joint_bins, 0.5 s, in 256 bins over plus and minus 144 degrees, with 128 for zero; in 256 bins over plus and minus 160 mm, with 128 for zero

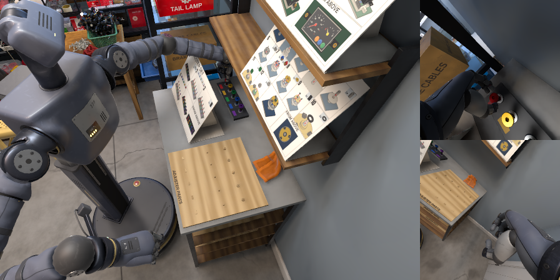R joints 37 77 -19 122 92 -73 -2, 441 -300 352, 0 0 -100, 76 65 0, 11, tips 17 28 107, 17 66 108, 6 43 74, -10 40 66, -21 39 60. L joints 24 69 -35 54 49 -74 99, 382 744 73, 7 -13 -99, 40 -91 14, 30, tips 15 -24 124, 24 -69 125, 7 -70 125, -10 -41 64, -22 -39 59. Torso joints 790. Base. Camera 661 -401 1082, -19 55 -81, 95 31 -1

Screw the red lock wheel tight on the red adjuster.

128 128 128 128 128 128 128 31 128 128 128 128 128 128 128 128 128 128 128 128 128 128 128 138 121 128 115 123 120 137 79 128 128 128 128 128 128 128 128 128 128 129 129 128 128 128 128 128 128 128
